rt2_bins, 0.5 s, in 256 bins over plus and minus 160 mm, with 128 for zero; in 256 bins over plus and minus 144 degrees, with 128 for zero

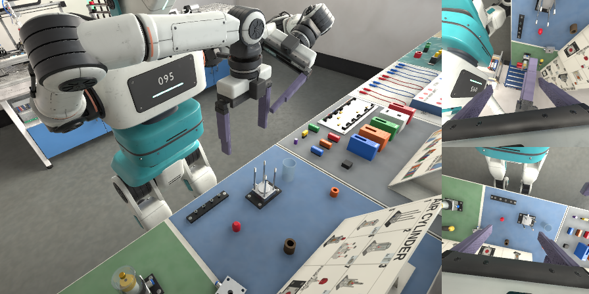R 368 61 295, 0 0 -100, 0 100 0, 128. L 333 132 376, -13 -87 -48, 94 4 -33, 128. Base. Camera 696 -318 684, -57 51 -65, 71 70 -7

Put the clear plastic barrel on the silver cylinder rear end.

0 128 128 128 128 128 128 0 149 173 78 157 121 115 0 128 128 128
